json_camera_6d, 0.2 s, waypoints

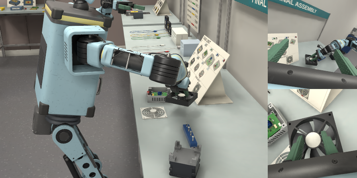R 233 20 1620, 34 53 78, 86 18 -49, 43. L 10 -438 1802, 75 30 -59, -65 18 -74, 110. Base. Camera 756, -2 -92 -39
{"right": {"position": [0.233, 0.020, 1.620], "rotation": [0.394, -0.833, 0.389, 0.855, 0.177, -0.488], "gripper": 0.043}, "left": {"position": [0.010, -0.438, 1.802], "rotation": [0.116, -0.936, -0.333, -0.651, 0.181, -0.737], "gripper": 0.110}, "base": [0.000, 0.000, 0.000]}

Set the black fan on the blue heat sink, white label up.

{"right": {"position": [0.202, 0.001, 1.674], "rotation": [0.247, -0.856, 0.454, 0.943, 0.103, -0.318], "gripper": 0.033}, "left": {"position": [0.010, -0.437, 1.803], "rotation": [0.119, -0.937, -0.329, -0.649, 0.178, -0.740], "gripper": 0.110}, "base": [0.000, -0.001, -0.001]}
